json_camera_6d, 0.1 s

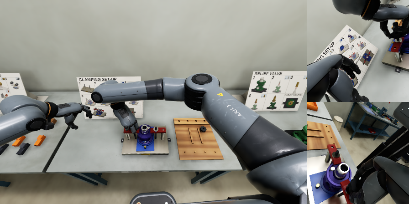R -111 123 588, -1 61 79, 58 65 -49, 28, tips 16 24 123, 26 70 125, 6 69 124, -14 42 56. L -346 92 549, 0 68 73, -47 64 -60, 57, tips 17 -10 124, 27 -84 125, 6 -84 125, -13 -40 67. Base. Head -4 47. Camera 687, 0 -68 -73
{"right": {"position": [-0.111, 0.123, 0.588], "rotation": [0.812, -0.457, 0.363, 0.584, 0.650, -0.486], "gripper": 0.028, "thumb": [0.016, 0.024, 0.123], "index": [0.026, 0.070, 0.125], "middle": [0.006, 0.069, 0.124], "ring": [-0.014, 0.042, 0.056]}, "left": {"position": [-0.346, 0.092, 0.549], "rotation": [0.882, 0.342, -0.323, -0.471, 0.644, -0.603], "gripper": 0.057, "thumb": [0.017, -0.010, 0.124], "index": [0.027, -0.084, 0.125], "middle": [0.006, -0.084, 0.125], "ring": [-0.013, -0.040, 0.067]}, "base": [0.000, 0.000, 0.000], "head": [-0.064, 0.819]}

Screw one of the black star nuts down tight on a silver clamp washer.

{"right": {"position": [-0.111, 0.125, 0.592], "rotation": [0.811, -0.431, 0.396, 0.585, 0.611, -0.533], "gripper": 0.014, "thumb": [0.019, 0.045, 0.117], "index": [0.025, 0.056, 0.121], "middle": [0.006, 0.059, 0.121], "ring": [-0.013, 0.042, 0.057]}, "left": {"position": [-0.346, 0.092, 0.550], "rotation": [0.882, 0.342, -0.323, -0.471, 0.643, -0.604], "gripper": 0.057, "thumb": [0.017, -0.009, 0.124], "index": [0.027, -0.084, 0.125], "middle": [0.006, -0.084, 0.125], "ring": [-0.013, -0.040, 0.067]}, "base": [0.000, 0.000, 0.000], "head": [-0.065, 0.819]}
